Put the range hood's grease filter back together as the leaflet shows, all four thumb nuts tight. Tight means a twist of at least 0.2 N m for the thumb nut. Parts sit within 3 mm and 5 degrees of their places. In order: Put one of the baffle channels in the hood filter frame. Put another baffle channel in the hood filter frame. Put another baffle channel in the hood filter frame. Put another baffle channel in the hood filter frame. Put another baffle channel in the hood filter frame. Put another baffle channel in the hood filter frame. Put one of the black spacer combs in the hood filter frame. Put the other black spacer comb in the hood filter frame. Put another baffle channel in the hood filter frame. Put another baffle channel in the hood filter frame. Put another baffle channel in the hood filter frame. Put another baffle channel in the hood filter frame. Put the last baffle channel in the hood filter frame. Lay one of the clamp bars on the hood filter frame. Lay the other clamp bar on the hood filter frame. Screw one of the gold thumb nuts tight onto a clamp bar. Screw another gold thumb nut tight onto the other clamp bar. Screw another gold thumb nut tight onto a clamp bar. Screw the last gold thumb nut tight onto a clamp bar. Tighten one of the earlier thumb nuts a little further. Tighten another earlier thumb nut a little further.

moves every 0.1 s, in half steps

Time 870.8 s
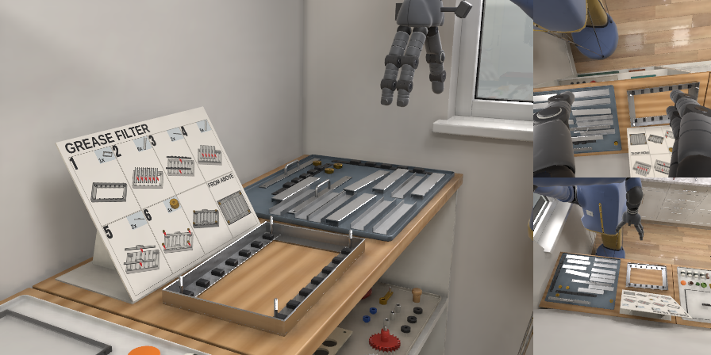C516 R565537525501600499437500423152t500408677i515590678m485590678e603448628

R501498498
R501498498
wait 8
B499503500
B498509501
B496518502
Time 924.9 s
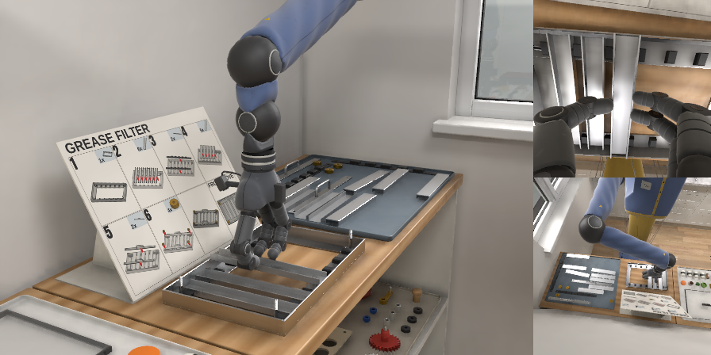C516 R491612501500600500548500588026t500476659i515524660m485524660e547481582

R501506497
R501506497t500514492i500488495m500488495
R501508497
R501508497
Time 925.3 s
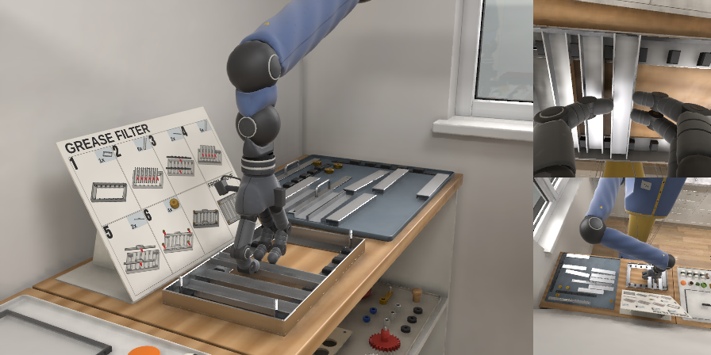C516 R491614501500600500548500588026t500476659i515524660m485524660e546483582

R501506497
R501506497
R501506497
R501506497
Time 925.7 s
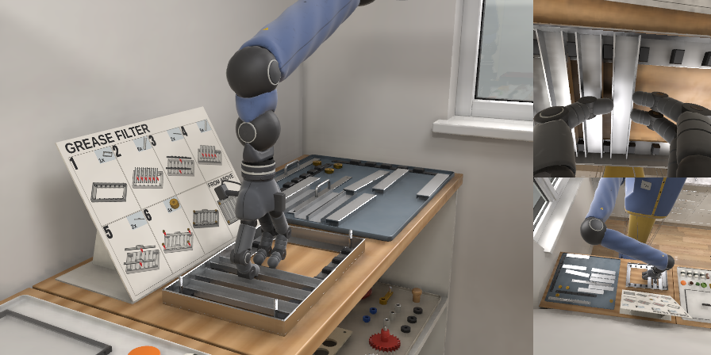C516 R491616501500600500548500588026t500476659i515524660m485524660e546484582

R501506497
R501504497
R501498497
hold
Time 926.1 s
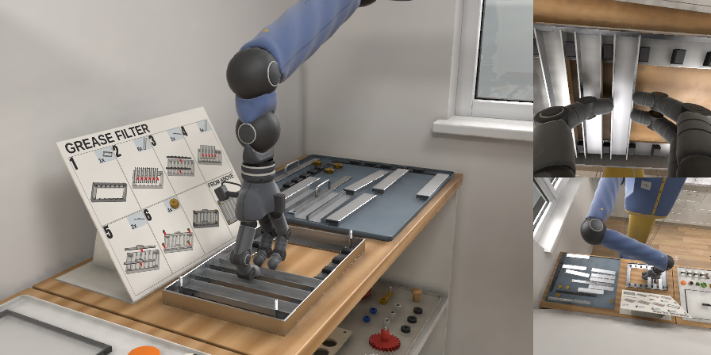C516 R491617501500600500548500588026t500476659i515524661m485524660e546485582

R501498497
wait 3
Rt500509495i500493497m500493497
R501496497t500502500i500499500m500499500
Rt500499500i500501500m500501500
R501494497t500497500i500503500m500503500
R501490497
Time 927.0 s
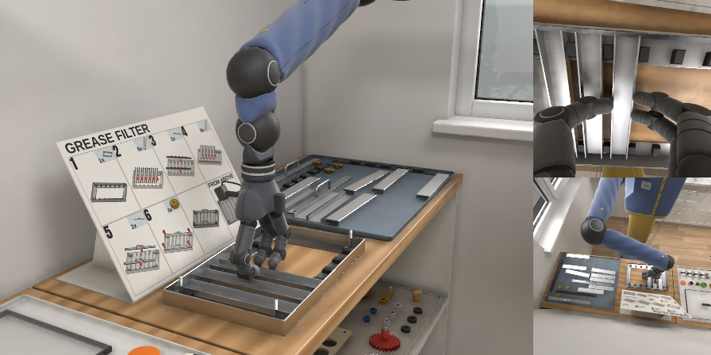C516 R491616501500600500548500588027t500475659i515525661m485525661e546484582

R502486499500502500500i500501500m500501500
R508472509
R518458522500506500500t500500499
R534462545502518499500i500499499
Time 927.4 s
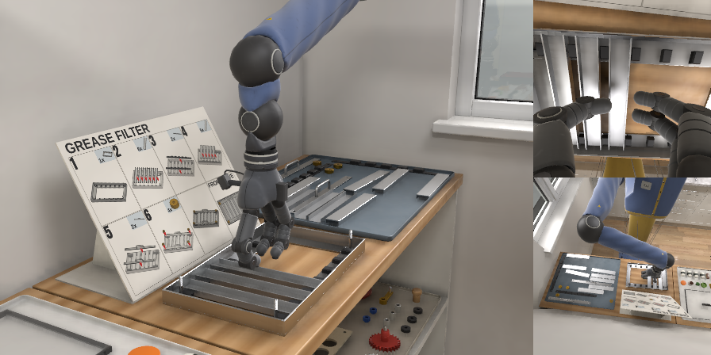C516 R493611504500600500550500587031t500473659i515526661m485526661e549480585

R547476565503530498500
R550484572502536499500
R547490567502538499500
R542494561502538496500
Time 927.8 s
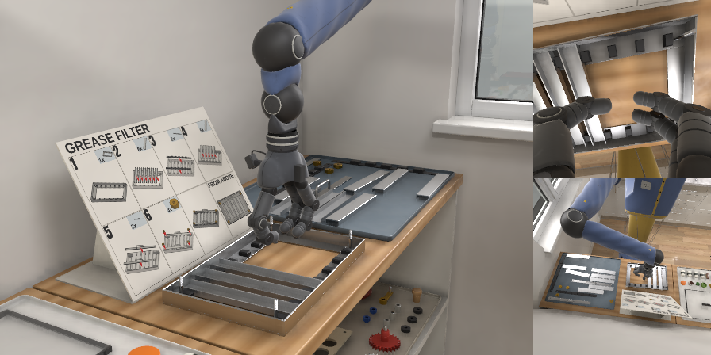C516 R502607517500600501568499573030t500473658i515525660m485526661e561479599

R540494555502538496500
R539494553502538496500
R539496553502538496500e541476538
R538496554501538497500e538458530
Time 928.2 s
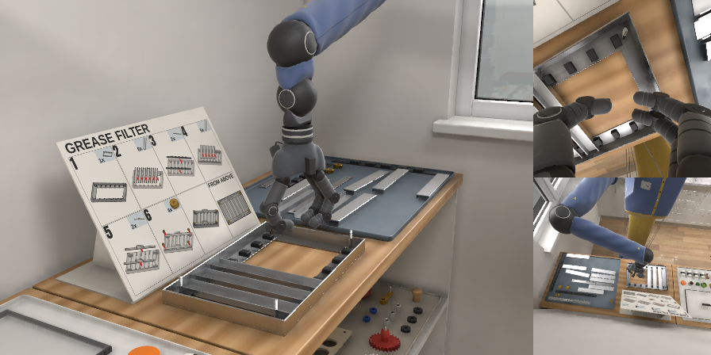C516 R512607532503600501588497548030t500473658i515525660m485526661e570478608

R536494553502538499500e542470532
R537496550502536496500e548500537
R536496548501536497500e549506536
R537498550501538497500
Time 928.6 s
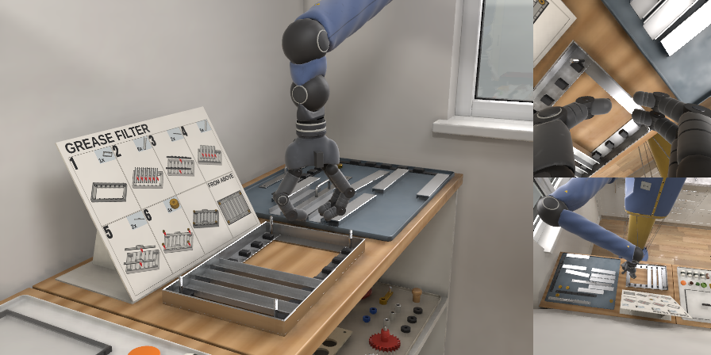C516 R521606544505600501598495520030t500473658i515525660m485526661e581474616

R534494552501538497500
R538498551501538497500
R538492554501538497500
R540494555501536497500
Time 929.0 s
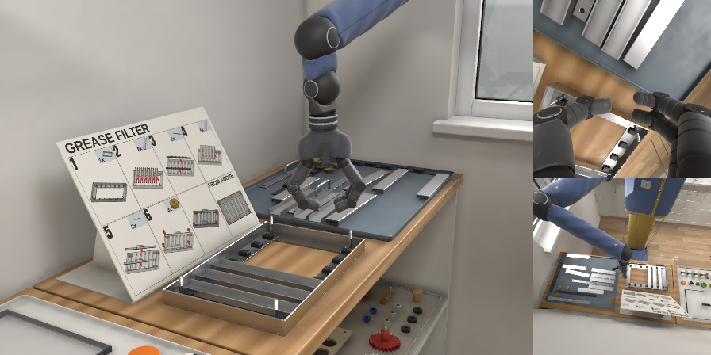C516 R529605556507600499599493491030t500473658i515525660m485526661e594475624

R540496555499536496500
R543496558499538496500e569498533
R544494564501538497500
R548494569501536497500
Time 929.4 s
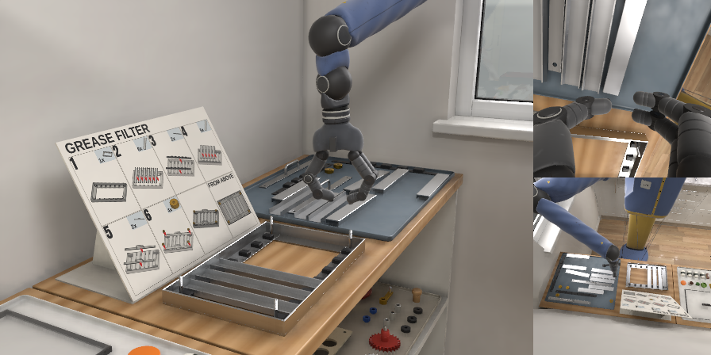C516 R537605568508600497594491466030t500473658i515525660m485526661e610475631

R550494572499534498500
R549494568499524498500
R543494558501512497500
R530496543502504499500e544492511
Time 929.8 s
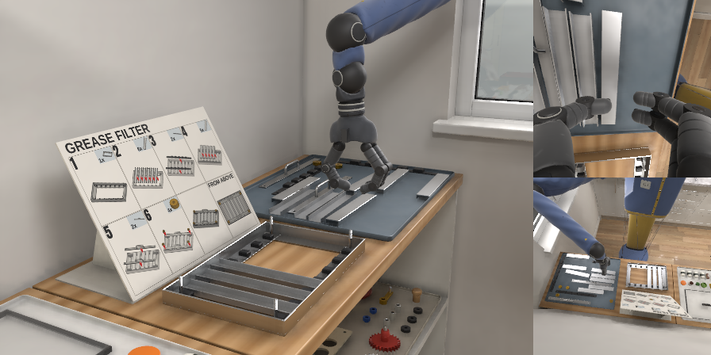C516 R548604585509599494584489447030t500473658i515525660m485526661e627475637

R519496528
R510496510
hold
hold
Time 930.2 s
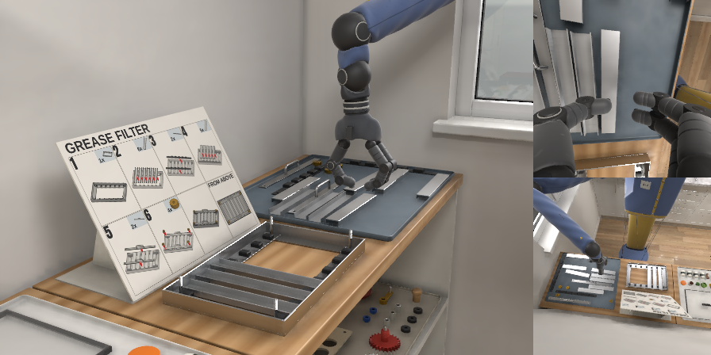C516 R551604589508599494584490447030t500473658i515525660m485526661e631474638

R499506498t500491500i500509500m500508499
R499516498t500488506i500517512m500516511
R501522497t500485512
R501524494t500491510
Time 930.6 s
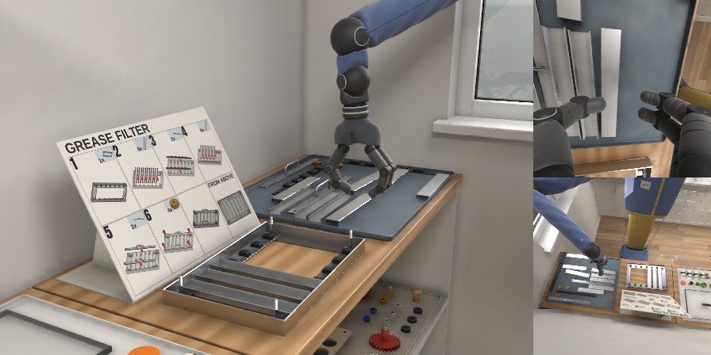C516 R551607589509599494584490447056t500462664i515540669m485540669e631476637

R501524494t500495506m500503503
R502522496t500497503
R502518496t500495502
R504512495t500499500
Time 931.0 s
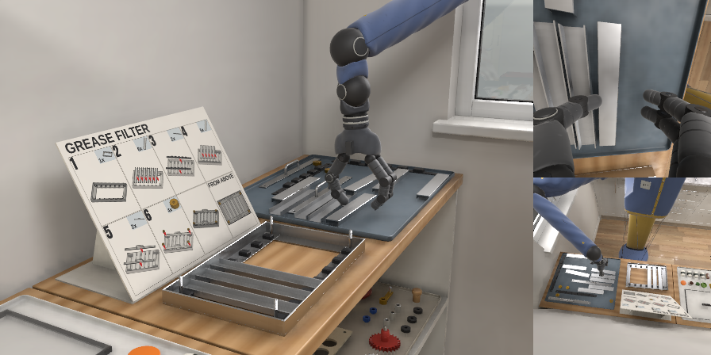C516 R551613589509599494584490446065t500455671i515543672m485543672e630479637

R507506493t500499500
R512504489t500503498
R520502486
R523502484
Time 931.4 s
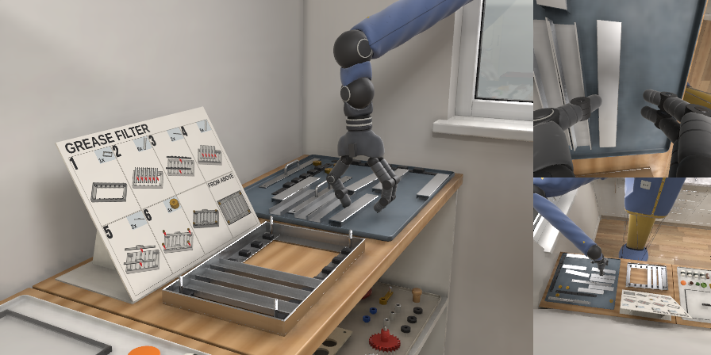C516 R553614587508600495584491446064t500457670i515543672m485543672e631480638

R518500487
R513498491
R505494494t500499501
R501488497
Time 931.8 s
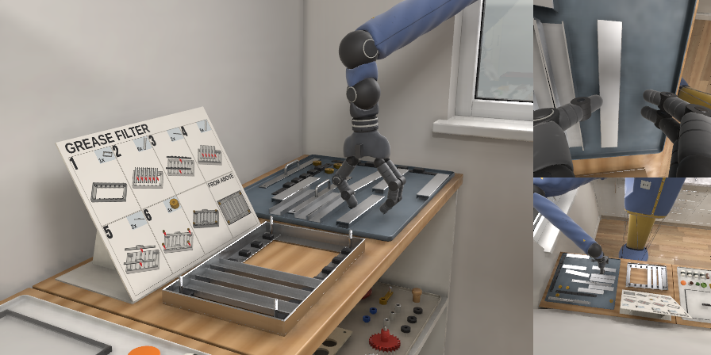C516 R556613586508600495584490446063t500457669i515543672m485543672e633480638

R494480502502500503500
R489474505505500507500t500500501e511484505
R483476507506500508500
R481484508506500508500
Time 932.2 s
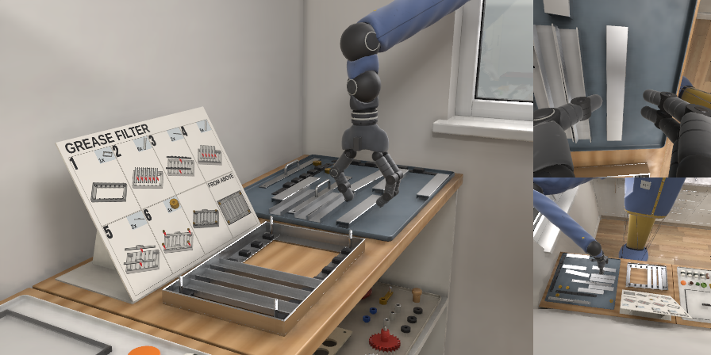C516 R553609587504600497584495446064t500456671i515543672m485543672e634477638

R484490509506500508500
R489494505
R494496502502500503500
hold
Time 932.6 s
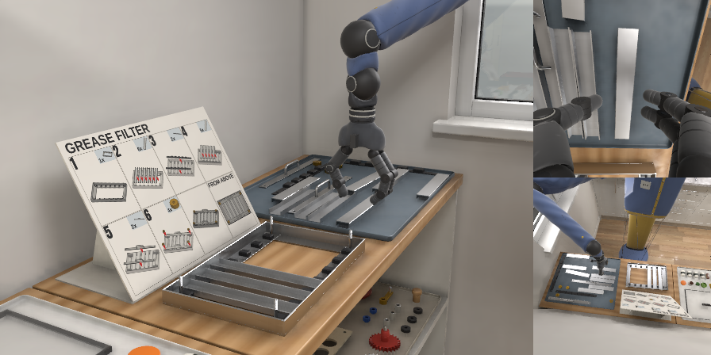C516 R550608589500600500584500446064t500456671i515543672m485543672e635477638

hold
hold
R488494504497498495500t500504495i500491488m500491488
R474494511494498492500t500512488i500488488m500488488
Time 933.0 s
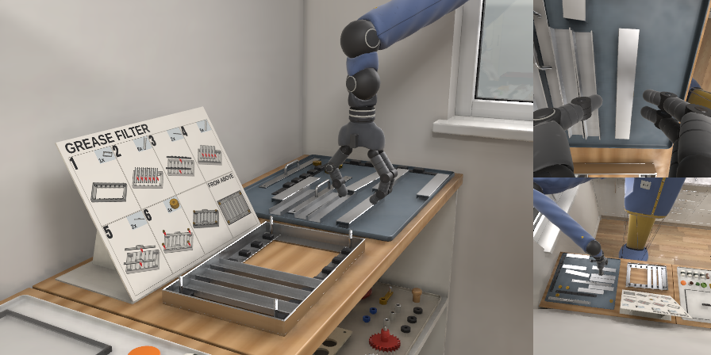C516 R550608589500600500584500446063t500457671i515542671m485543672e634477638

R464494515494496487500i500489491m500489491
R467496516493494486500i500491497m500491497
R474496511494496492500t500503497i500494499
R483496507498498497500t500502499
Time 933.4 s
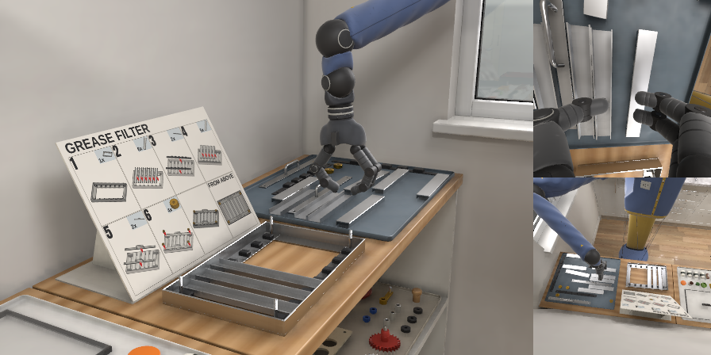C516 R543608593509599494586489450037t500469659i515528660m485528661e625477636

R494496502t500501502i500499500m500499500
R499496498502500499500t500503501m500499500
Rt500503500e494498499
hold
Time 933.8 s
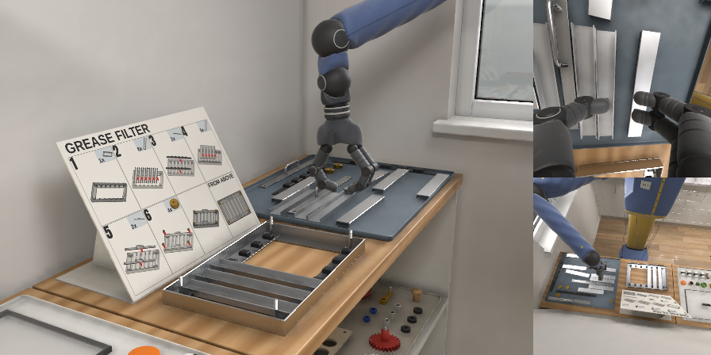C516 R542608594510599494586488450032t500472659i515526660m485526660e623476636

hold
R501514497
R499532496500498500500
R501536494
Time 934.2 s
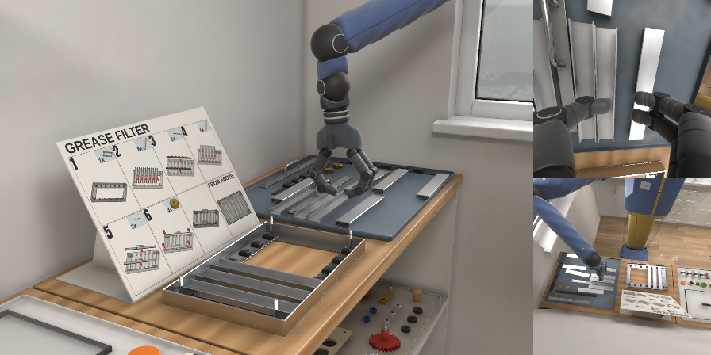C516 R541611594511599494586488451030t500473659i515526660m485525660e622478635

R504532495
R504522495
R504512495
R505504494
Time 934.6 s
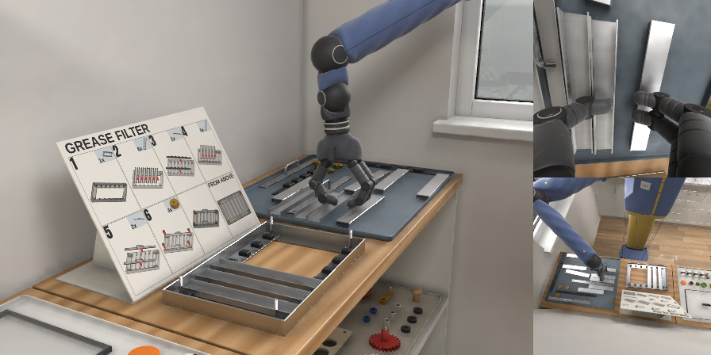C516 R542616593510599494586488451030t500473658i515526660m485525660e621481635

R509504492
R513504491e503498501
R516502489t500500501e506498501
R515502490
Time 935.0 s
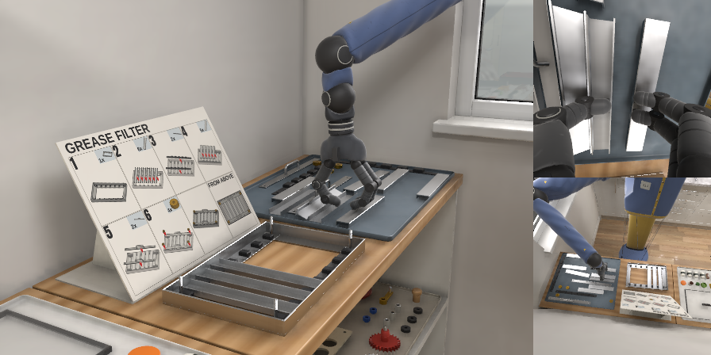C516 R543617592509599495586489451031t500472658i515526660m485525660e623481636

R510500493
R507492495t500501501
R501482497
R491468501502500503500t500501500
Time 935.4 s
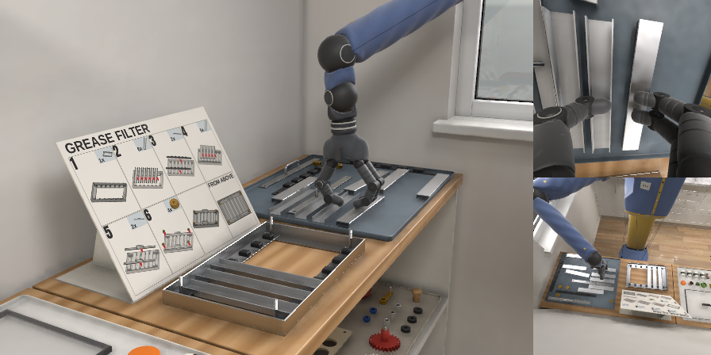C516 R545615591510599494586488451030t500473659i515526660m485525660e624480636

R483460507506500508500
R478464510507500510500
R475474513505500511500
R478486510504500509500
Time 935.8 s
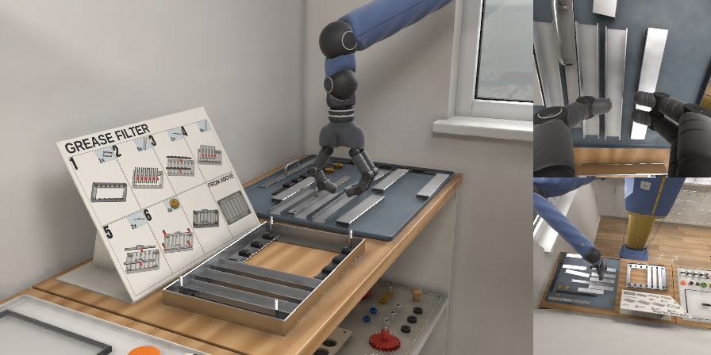C516 R540609594503600498587497451030t500473659i515526660m485525660e626477636

R486494505503500505500
R493496500502500503500
R497496499
hold
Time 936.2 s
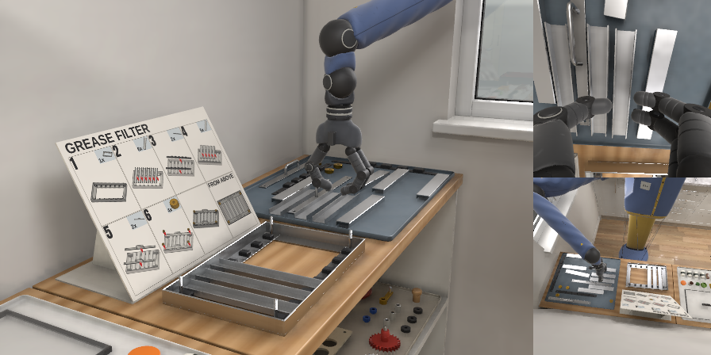C516 R538608595500600500587500451030t500473659i515526660m485525660e627477637

hold
R501496494500532500500
R500496493500564500500e501510502
R498496494500574500500
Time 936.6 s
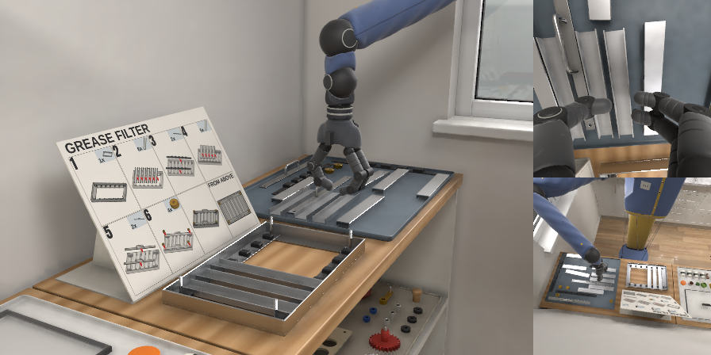C516 R538608595500600500573500432030t500473659i515526660m485525660e627478637

R498496494500574500500
R501500494500574500500
R499496496501574502500e503514501
R499496496501574502500
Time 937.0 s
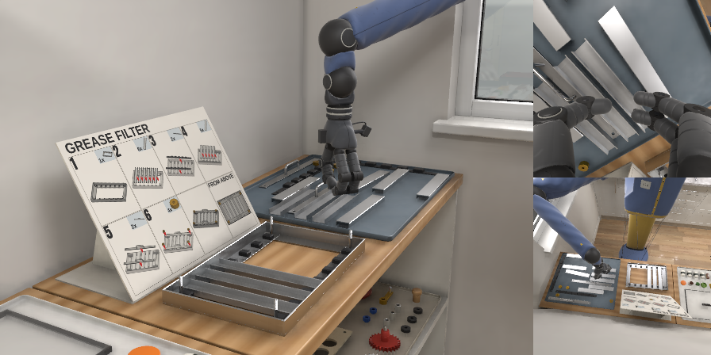C516 R537608594500600500524500403030t500473659i515526660m485525660e628481637

R498496494500574500500
R498496494500574500500
R499498496500574500500e503512501
R499498496500574500500
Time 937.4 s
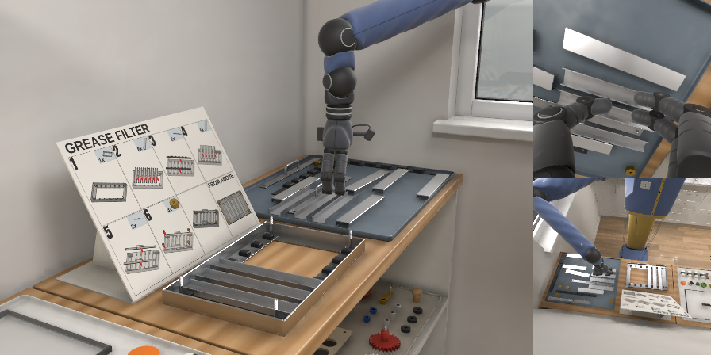C516 R537608594499600500474500403030t500473659i515526660m485525660e628483637

R498498494500574500500
R499496496500574500500
R501498494500574500500e497494499
R501498494500574500500e489478498
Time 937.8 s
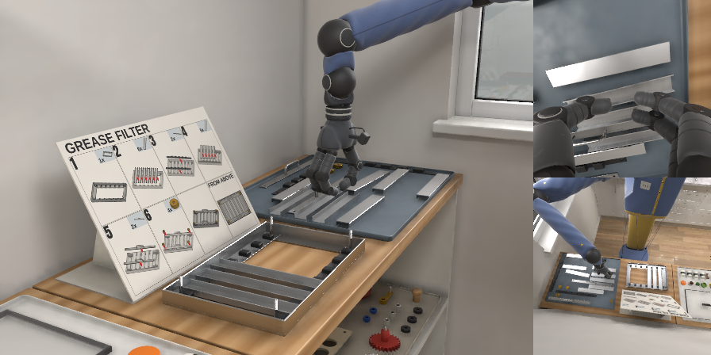C516 R537608593500600500421500438030t500473659i515526660m485525660e628485637

R498496494500574500500
R499498496500574500500e503508501
R501496497500574500500
R499496496500574500500
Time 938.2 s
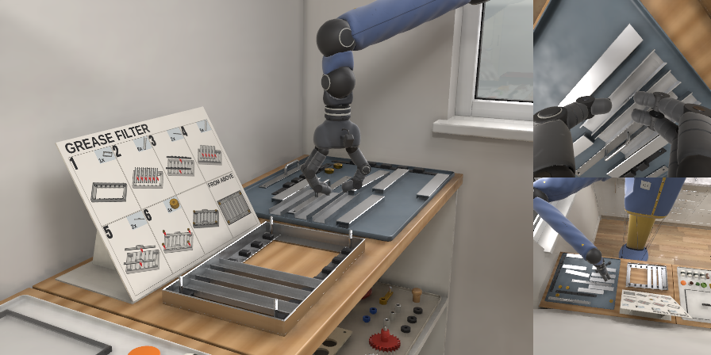C516 R537608593500600500400500490030t500473659i515526660m485525660e627484637

R500498493500574500500e497498499
R500498493501574502500e492482498
R497496492501568502500
R498498494500540500500
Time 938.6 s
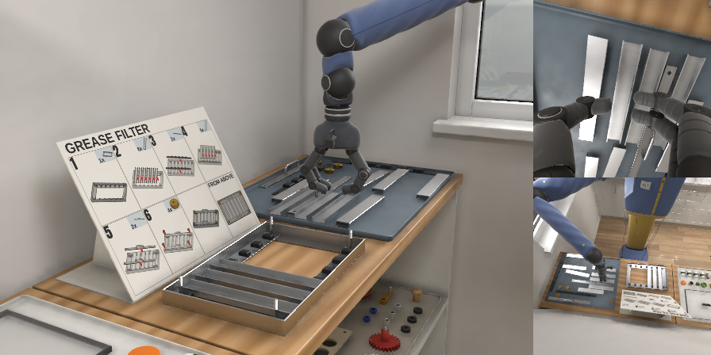C516 R536608592500600500410500544030t500473659i515526660m485525660e626483636

R501498497500514500500
hold
hold
R503512498500498500500t500498500i500502500m500502500
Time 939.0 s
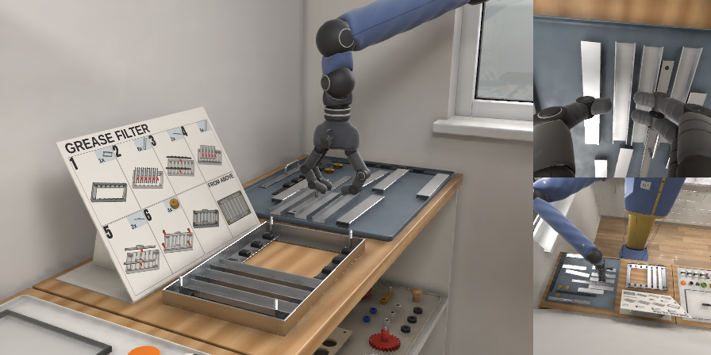C516 R536608592500600500413500550030t500473659i515526660m485525660e626484636

R504528499500496500500e503514501
R503534501i500501500e496516498
R501530497
R499522496
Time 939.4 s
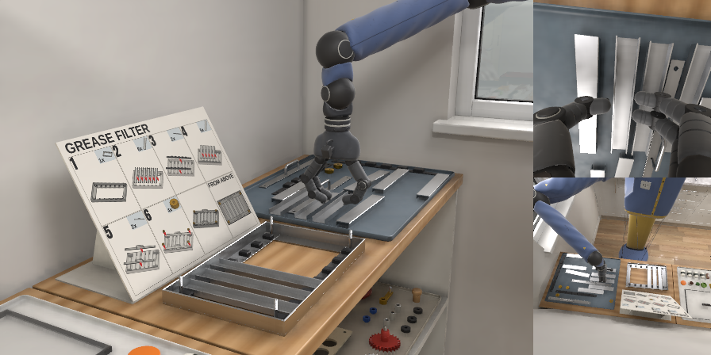C516 R537615593500600500413500549033t500471659i515528660m485527660e625487636

R502516496
R501506497
hold
R501502497i500501501
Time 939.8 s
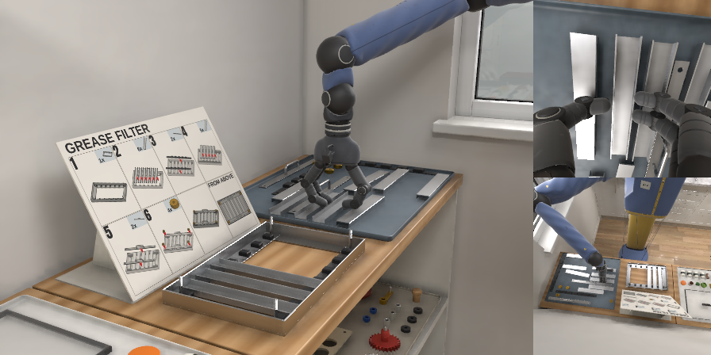C516 R537617592500600500413499548033t500471659i515527659m485526659e626488636

Rm500502501
Rt500505500i500497501m500497501
Rt500511500i500490501m500490501
R501500497t500503498i500498500m500498500
Rt500507496i500496498m500495498
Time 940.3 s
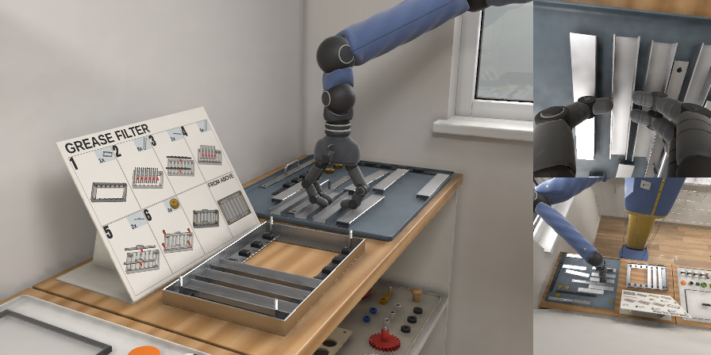C516 R536617592499600500413499548026t500475660i515523661m485523661e626488636

Rt500512492i500492495m500492495
Rt500513493i500491496m500491496
Rt500514493i500490496m500489496
hold
R502494496
R502474496
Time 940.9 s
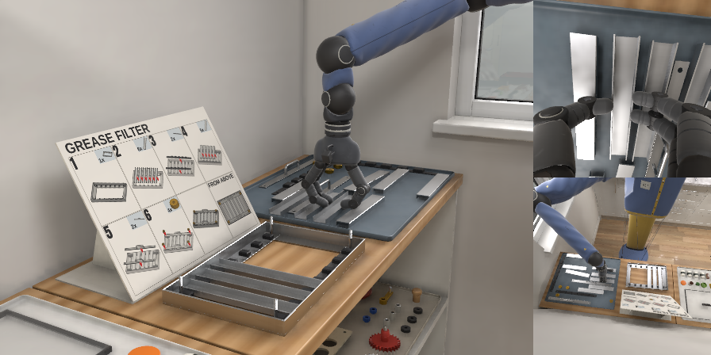C516 R537617592500600500413500548026t500475659i515524660m485524660e626488636

R498450494500496500500
R490434471500482500500e490464500
R484436445499470498500e468466493
R478454433501464497500e452476487
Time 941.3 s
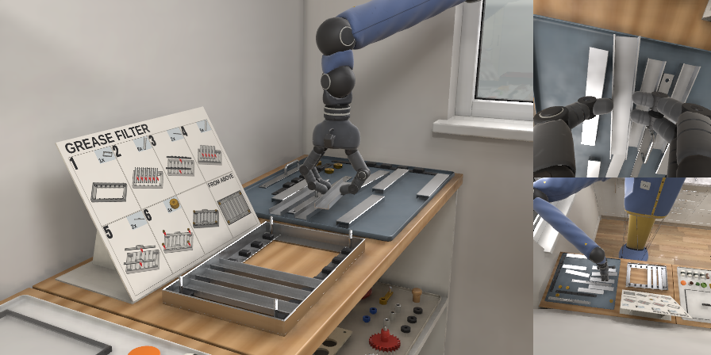C516 R535607588499600500408499540026t500475659i515524660m485524660e623482636

R473474429502464499500e439468482
R476488429500464500500
R476488434500464500500
R480494436499464498500e442478477
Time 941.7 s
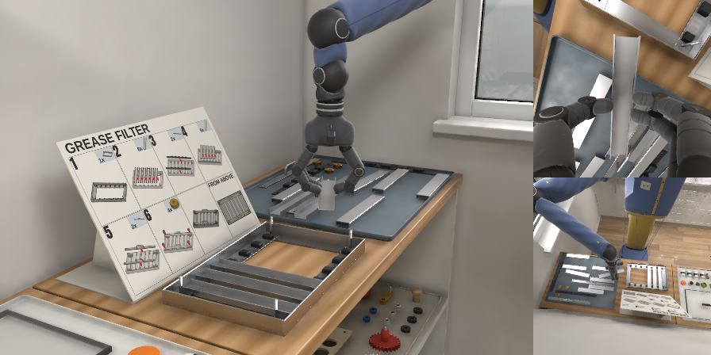C516 R529602572500600500400500510026t500475659i515524660m485524660e610477631

R478496437499464498500e442474477
R477496438500464500500
R480498439500464500500
R481498440500464500500
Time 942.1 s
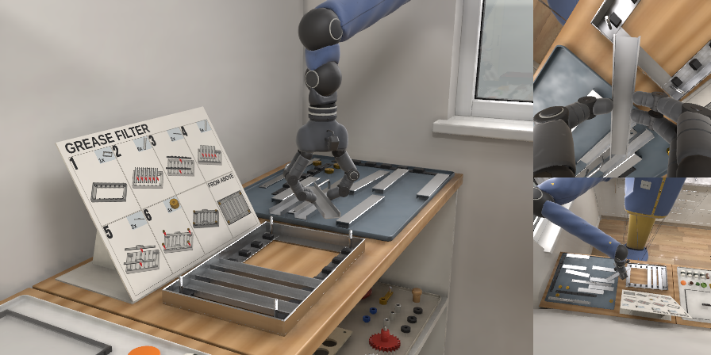C516 R525602560500600500401500485026t500475659i515524660m485524660e597474625

R481496440500464500500
R480498439500464500500e453496474
R480498439498464501500e452494470
R480496439500464500500
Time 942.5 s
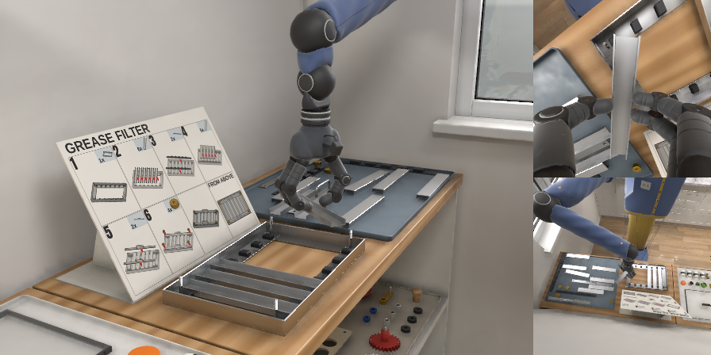C516 R520602547500600500409500458026t500475659i515524660m485524660e585473619

R480496439500464500500
R477496435500464500500
R476496434500464500500
R477498431500464500500e446496457
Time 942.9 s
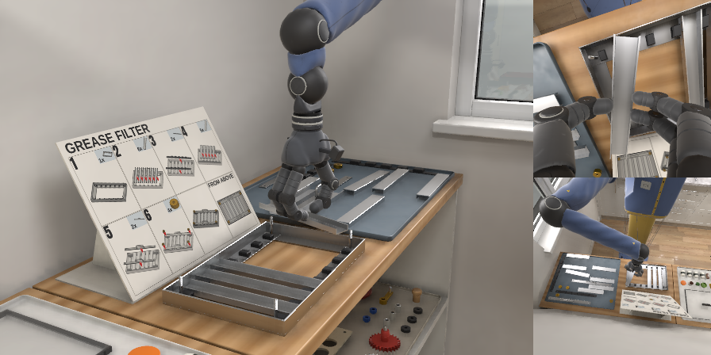C516 R515601534500600500424500435026t500475659i515524660m485524660e574473610

R474500428500464500500
R471502420501464502500
R472508417498468501500
R474516428498478501500
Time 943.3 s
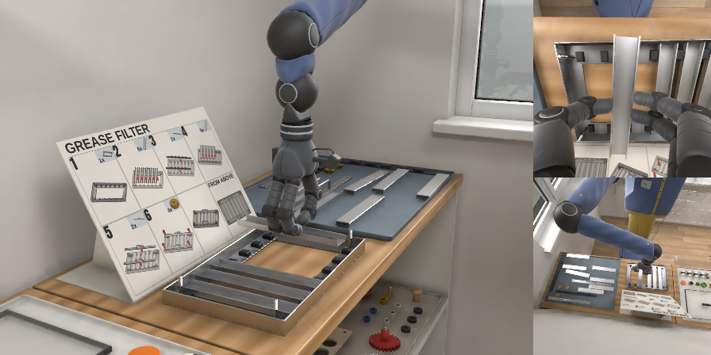C516 R508603515500600500447500415026t500475659i515524660m485524660e561473599

R480524443501488502500e459518455
R489526466
R497522485
R501510497
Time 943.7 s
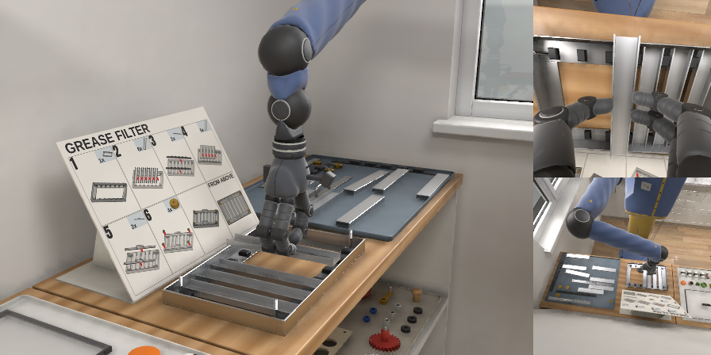C516 R505608508500600500452500412026t500475659i515524660m485524660e554477592

R502504499
hold
hold
hold
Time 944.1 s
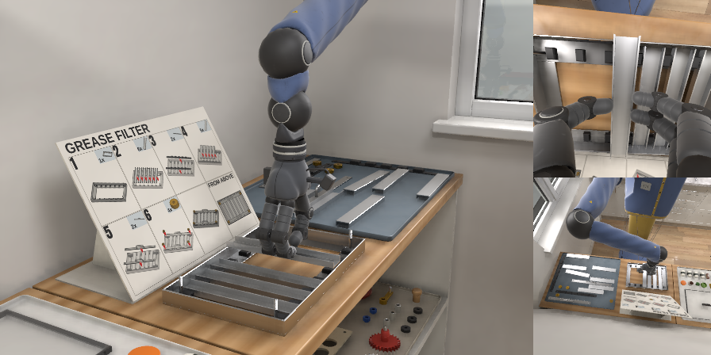C516 R505609508500600500452500412026t500475659i515524660m485524660e554478592

R499500498
R496500501
R497500502
R497502502
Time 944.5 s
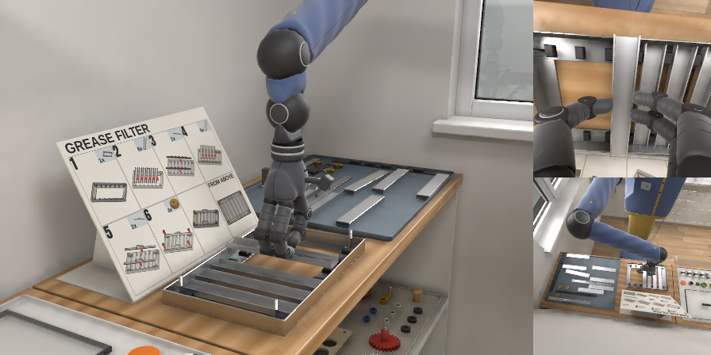C516 R504610508500600500452500412026t500475659i515524660m485524660e554478592

R497506499500498500500
R501508497
R501508497
R501506497
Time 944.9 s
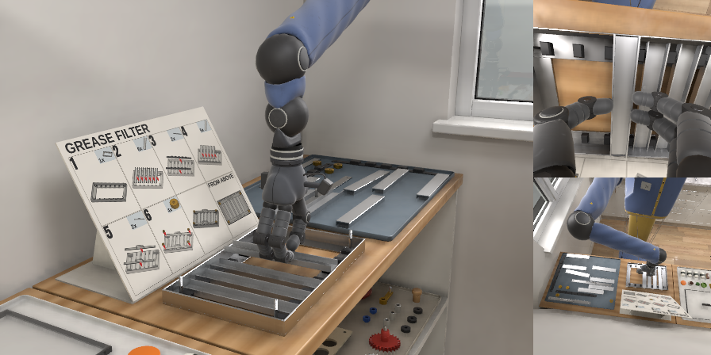C516 R504612509500600500453500412026t500475659i515524660m485524660e554480592

R501508497
R501508497
R501508497
R499508498
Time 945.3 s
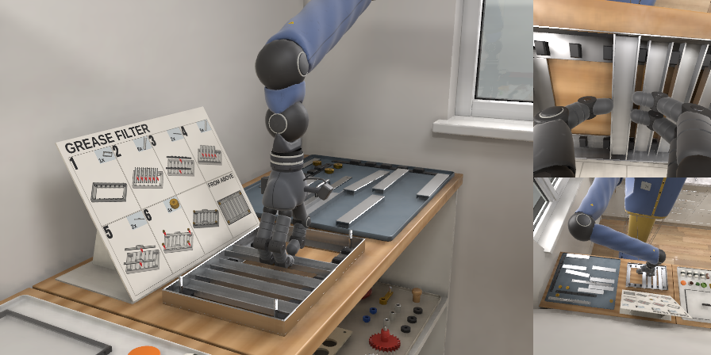C516 R504614508500600500453500412026t500475659i515524660m485524660e554481592

R499508498
R501508497
R502508496
R502508496
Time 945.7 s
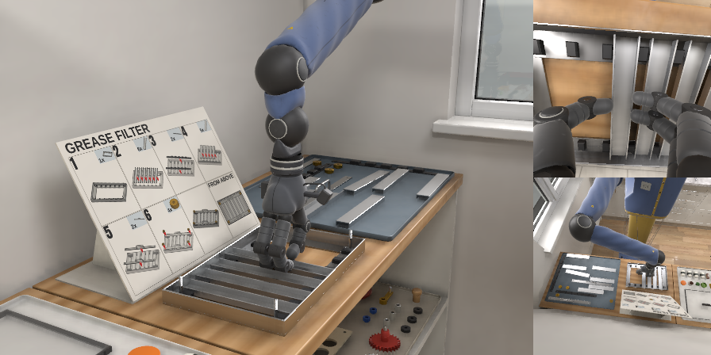C516 R504617509500600500452500412026t500475659i515524660m485524660e554483592

R501508497
R501506497
R501498497
hold
